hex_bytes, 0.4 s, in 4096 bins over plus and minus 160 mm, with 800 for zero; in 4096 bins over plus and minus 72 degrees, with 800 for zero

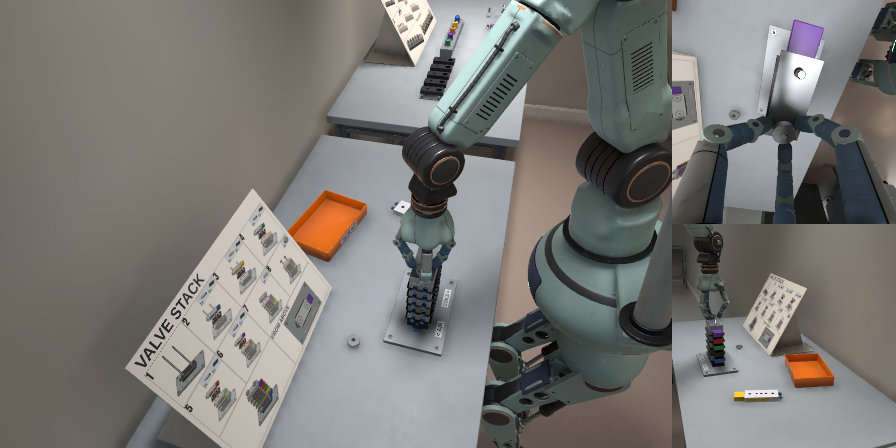R 122 705 623, 1 100 1, 81 0 -58, 31, tips 0 -24 146, 21 11 147, -18 12 146. Base. Camera 887, -4 68 73, 100 6 0

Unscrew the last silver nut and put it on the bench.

8008008007FB7FCDA4C1E8008008008008008007DC80D801800800800
